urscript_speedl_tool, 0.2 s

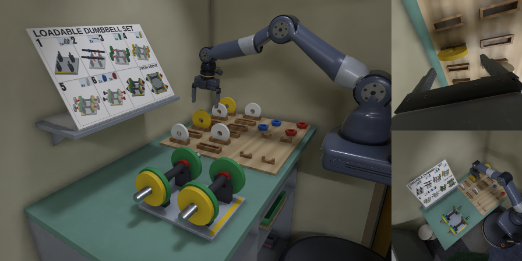R 31 359 1258, -11 99 6, 87 12 -48, 110. Base. Camera 517, -1 37 93, 100 3 0

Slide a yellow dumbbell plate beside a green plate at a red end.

speedl(in_tool([0.037, -0.039, 0.066, 0.02, 0.01, 0.32]), a=5)
rq_move(0)
set_base([0.000, 0.000, 0.00])
